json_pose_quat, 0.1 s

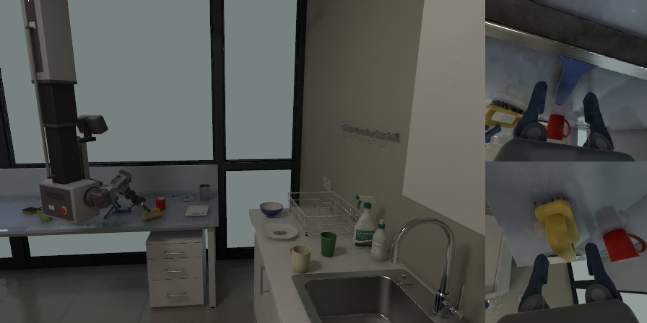R 531 -68 842, 59 -26 -77, 40 91 0, 56. L 554 262 790, 25 -39 -88, 84 54 0, 56. Base. Camera -1028 -1593 1628, 89 42 -20, 43 -91 0
{"right": {"position": [0.531, -0.068, 0.842], "rotation": [0.333, 0.194, 0.920, -0.071], "gripper": 0.056}, "left": {"position": [0.554, 0.262, 0.790], "rotation": [0.209, 0.466, 0.852, -0.117], "gripper": 0.056}, "base": [0.000, 0.000, 0.000]}

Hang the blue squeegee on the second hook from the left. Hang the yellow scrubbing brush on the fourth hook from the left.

{"right": {"position": [0.542, -0.074, 0.826], "rotation": [0.335, 0.193, 0.919, -0.070]}, "left": {"position": [0.559, 0.254, 0.772], "rotation": [0.211, 0.464, 0.852, -0.116]}}
